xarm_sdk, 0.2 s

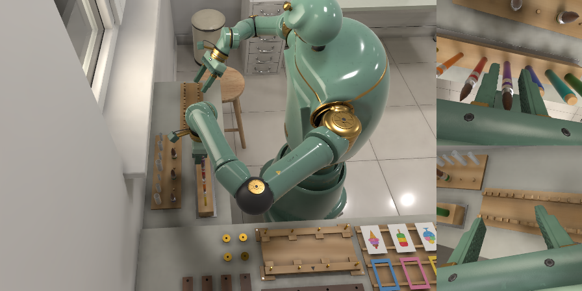R 480 -184 876, 57 34 -75, 34 -92 -16, 66. L 505 157 874, 10 0 -99, 0 -100 0, 27. Base. Camera 483 788 1809, -4 -58 -81, -100 7 0
right.set_servo_cartesian([480.4, -183.6, 876.3, -167.6, -40.1, 12.3])
right.set_gripper_position(514)
left.set_servo_cartesian([504.8, 156.5, 873.7, 179.9, -5.9, 0.2])
left.set_gripper_position(206)
base.move(0.0, 0.0, 0.0)

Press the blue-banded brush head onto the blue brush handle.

right.set_servo_cartesian([480.6, -183.7, 876.1, -167.6, -40.0, 12.3])
left.set_servo_cartesian([530.3, 179.8, 863.2, 179.5, -5.4, 0.3])
base.move(0.0, 0.1, 0.0)
